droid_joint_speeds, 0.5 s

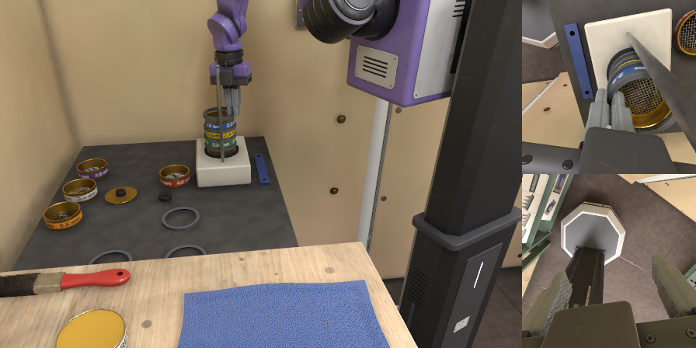R joints 154 31 56 136 -23 -74 77, 291 -80 1126, 0 0 -100, 34 -94 0, 94. L joints 148 3 -10 126 16 -28 127, 386 307 960, -4 -2 -100, 66 75 -4, 6. Torso joints 826. Base. Camera -528 729 1339, 76 -42 -49, -48 -88 -1

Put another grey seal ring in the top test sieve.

[0.00, 0.00, 0.00, 0.00, 0.00, 0.00, 0.00, 0.00, -0.02, 0.01, 0.00, -0.01, 0.00, 0.02, -0.01, 0.81, 0.000, 0.000, 0.000, 0.000]
